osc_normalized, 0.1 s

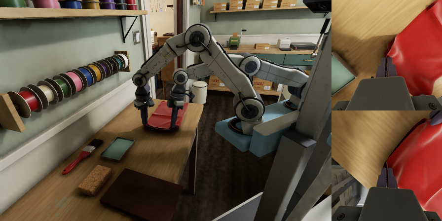R 508 411 56, -2 19 -98, 99 -9 -4, 2. L 605 525 57, 11 0 -99, 22 -98 3, 2. Camera -152 741 537, 80 -36 -48, -43 -90 -4

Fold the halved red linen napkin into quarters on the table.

[0.054, -0.041, 0.081, -0.004, 0.013, -0.083, 1.00, 0.049, -0.043, 0.081, -0.004, 0.013, 0.083, 1.00]
